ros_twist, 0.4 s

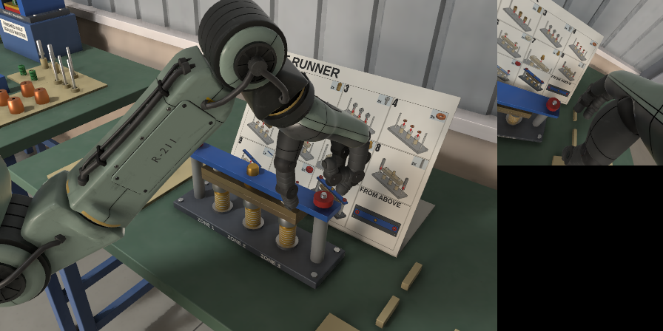R 528 58 227, 0 0 -100, 95 32 0, 59, tips 19 17 148, 31 95 150, 8 95 150, -13 49 80. Base. Camera 341 -407 597, 16 81 -56, 98 -20 -1

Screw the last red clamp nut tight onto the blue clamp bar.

finished: true
